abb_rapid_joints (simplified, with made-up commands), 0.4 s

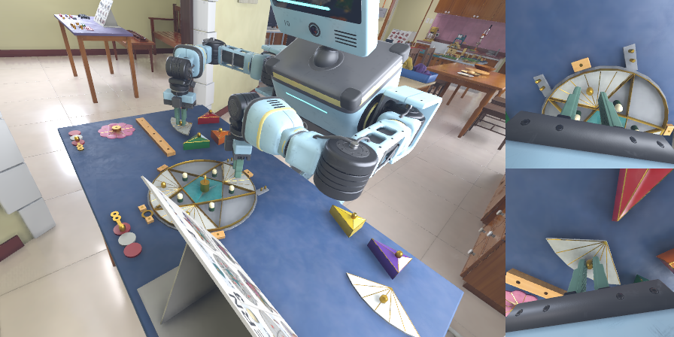R joints 122 81 -92 122 -91 88 -4, 408 -398 31, 0 0 -100, -71 71 0, 13. L joints 122 12 -90 107 -90 90 66, 407 -19 39, 0 0 -100, 50 87 0, 34. Torso joints 337. Base. Camera 811 449 495, -58 -57 -58, -76 63 14
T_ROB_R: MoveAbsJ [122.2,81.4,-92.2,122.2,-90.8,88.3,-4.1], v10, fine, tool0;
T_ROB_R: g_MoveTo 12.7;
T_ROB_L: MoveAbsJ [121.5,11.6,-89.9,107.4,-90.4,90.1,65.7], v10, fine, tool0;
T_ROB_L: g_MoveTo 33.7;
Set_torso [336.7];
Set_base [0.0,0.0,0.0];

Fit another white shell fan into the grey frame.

T_ROB_R: MoveAbsJ [126.5,80.6,-86.5,121.2,-85.1,96.4,-4.0], v150, fine, tool0;
T_ROB_R: g_MoveTo 0.0;
T_ROB_L: MoveAbsJ [127.1,19.8,-82.9,113.5,-82.1,96.0,62.9], v300, fine, tool0;
Set_base [-0.1,-0.1,0.0];
